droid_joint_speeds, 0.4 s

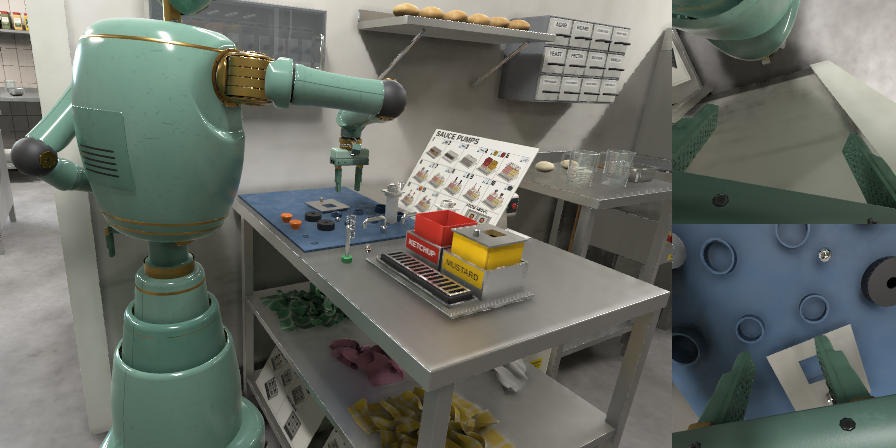R joints 89 49 -100 99 110 -91 24, 474 -258 936, 0 0 -100, -82 58 0, 54. L joints -50 -6 7 125 25 -81 45, 70 263 711, 1 2 -100, -53 85 1, 110. Torso joints 369. Base. Camera -723 -926 1271, 82 48 -32, 52 -85 5

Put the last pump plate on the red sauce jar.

[-0.13, -0.52, 0.08, -0.57, -0.01, 0.02, -0.43, 0.49, 0.00, 0.00, 0.00, 0.00, 0.00, 0.00, 0.00, 0.00, 0.000, 0.000, 0.000, 0.000]
